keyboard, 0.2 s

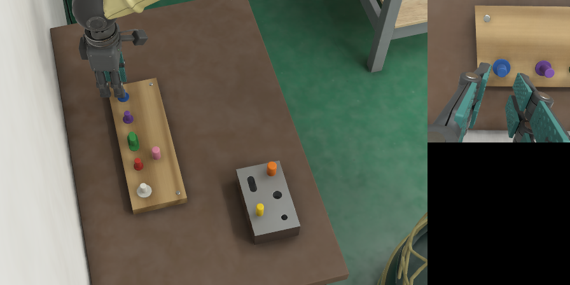R -233 1204 910, 0 100 0, -4 0 -100, 31. Camera 2097, -1 85 53, 100 2 0

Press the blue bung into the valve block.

> f2
